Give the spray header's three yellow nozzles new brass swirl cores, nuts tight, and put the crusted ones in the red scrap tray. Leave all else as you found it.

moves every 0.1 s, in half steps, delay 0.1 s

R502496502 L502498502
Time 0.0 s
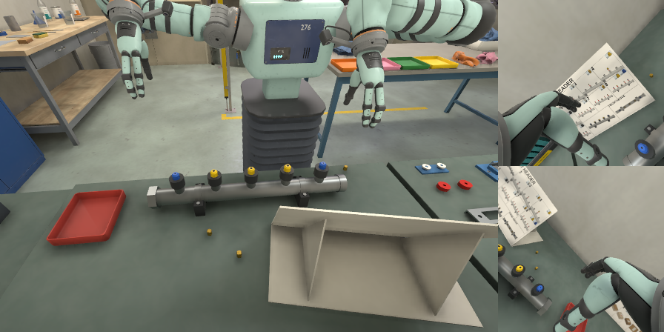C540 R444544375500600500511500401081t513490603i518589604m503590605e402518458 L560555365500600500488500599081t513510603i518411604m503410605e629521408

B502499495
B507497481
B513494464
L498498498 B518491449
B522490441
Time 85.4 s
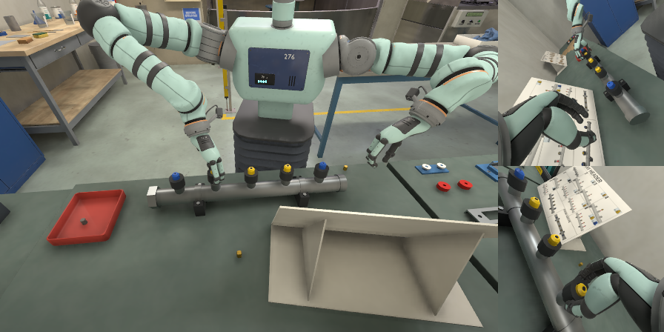C540 R478603364500600500546500411032t512517604i520561605m505562605e410521414 L579583358500600500594500534025t513479605i520442606m506442606e654544414

R497500504
hold
R497500504502508500500t501513497i499494499m500493498
R497500504502546500500t503527491i499486497m499486496
R497500504500586500500t505541480i498478493m499479491e536510457
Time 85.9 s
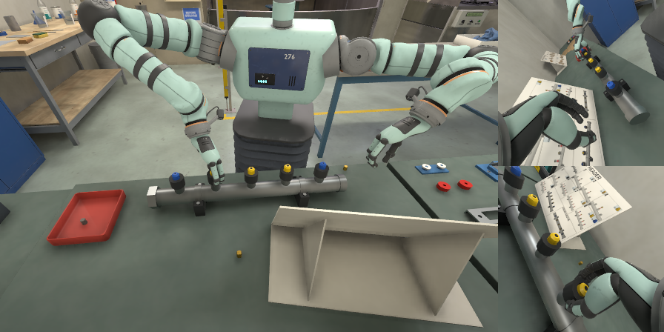C540 R478603364500600501533500406030t512518604i520561605m505562605e411522413 L579583358500600500594500534025t513479605i520442606m506442606e654544414

R500500502500604500500t506543478i497476492m499477490
R500500502500606500500t506543477i496475491m500476490
R498500502500608502500t506543477
R498500502500608502500
R500500502500608500500t506539481i494480493m498479492
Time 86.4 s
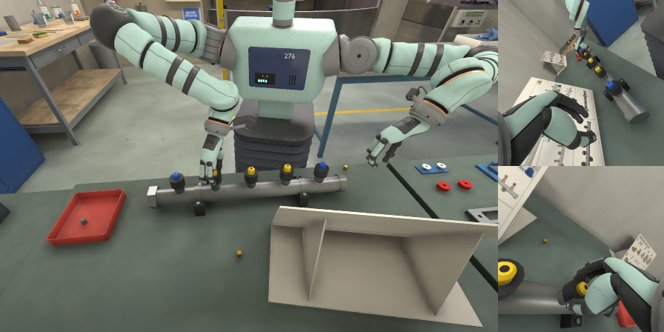C540 R478603364500600500439500421028t510519604i524558605m508561605e429522397 L579583358500600500594500534025t513479605i520442606m506442606e654544414

R497500504500608500500t507535485i494484495m497482493
R497500504502608500500t508529489i495486496m497484495
R497500504502608500500t507526491i497487497m498486496
R497500506500608500500t506525492i497487497m499487496
R497500504500608500500i497488497e517546485
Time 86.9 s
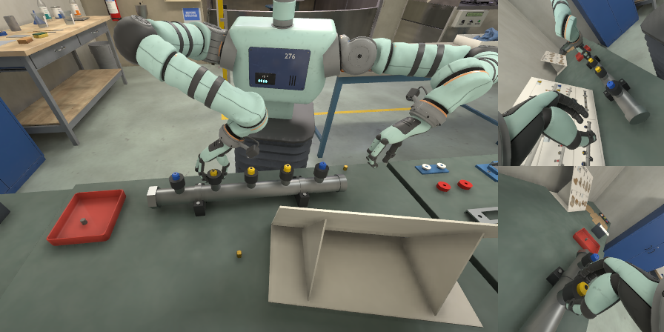C540 R478603364500600500401500510029t514518604i521560605m505560605e441528389 L579583358500600500594500534025t513479605i520442606m506442606e654544414

R497500504500608500500t503524493m500489497
R497500504500608500500
R497500504500608500500t502529490i498485496m500486495
R499500504500608498500t503536485i497481494m499483493
R499500504500608498500t504540481i497479493m499481492e461574516
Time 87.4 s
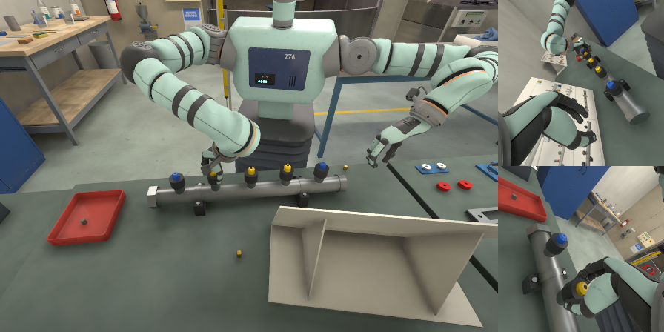C540 R478603364500600500456500590029t514518604i521560605m505560605e437542389 L579583357500600500594500534025t513479605i520442606m506442606e654544414

R497500504500606500500t504541481i497478493
R499500504500606500500t503541480i497478492m500481492
R499500504500608498500m501481492e452596543
R499500504500608498500t503537484i497481494m501483494
R499500504500608498500t502532487i498484495m502486495
